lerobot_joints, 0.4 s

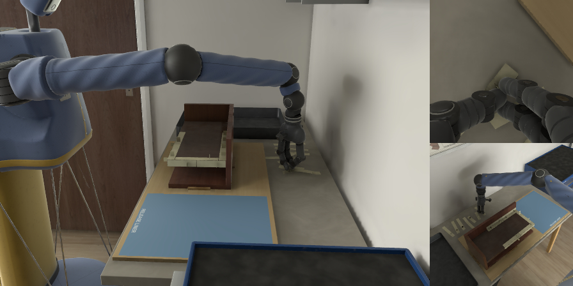R joints 99 7 -113 52 -72 23 6, 1013 -14 37, 4 10 -99, -66 75 5, 0, tips 0 -5 175, 15 6 178, -15 5 177. Torso joints 610. Base. Camera 815 -1462 649, -6 94 -34, 100 7 0
{"j1.pos": 98.8, "j2.pos": 7.0, "j3.pos": -113.4, "j4.pos": 51.9, "j5.pos": -71.6, "j6.pos": 22.6, "j7.pos": 6.3, "grip.pos": 0, "thumb_x.pos": 0.0, "thumb_y.pos": -5.2, "thumb_z.pos": 175.1, "index_x.pos": 15.2, "index_y.pos": 6.2, "index_z.pos": 178.4, "middle_x.pos": -15.2, "middle_y.pos": 4.8, "middle_z.pos": 176.9, "t1.pos": 609.6, "forward.pos": 0.0, "left.pos": 0.0, "turn_left.pos": 0.0}

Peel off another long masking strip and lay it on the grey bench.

{"j1.pos": 98.1, "j2.pos": 6.4, "j3.pos": -113.7, "j4.pos": 50.6, "j5.pos": -72.7, "j6.pos": 24.0, "j7.pos": 5.5, "grip.pos": 0, "thumb_x.pos": 0.0, "thumb_y.pos": 0.7, "thumb_z.pos": 172.1, "index_x.pos": 15.2, "index_y.pos": 3.0, "index_z.pos": 177.1, "middle_x.pos": -15.2, "middle_y.pos": 0.5, "middle_z.pos": 175.4, "t1.pos": 609.6, "forward.pos": 0.0, "left.pos": 0.0, "turn_left.pos": 0.0}
